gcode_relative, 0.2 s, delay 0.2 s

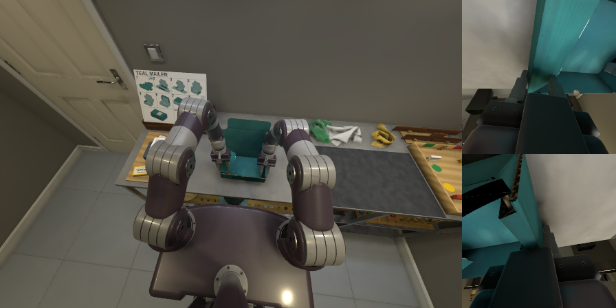R 417 -138 23, -41 1 -91, -4 -100 1, 21. L 406 86 68, -27 -17 -95, 1 -98 17, 44. Base. Head 6 58. Camera 8 7 858, 53 6 -85, 10 -99 0

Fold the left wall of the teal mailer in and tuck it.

T1 G91 G1 X0.0 Y0.0 Z0.0 A0.0 B0.0 C0.0 S20.3
T2 G91 G1 X0.2 Y0.6 Z-10.4 A3.5 B3.8 C-1.2 S40.2
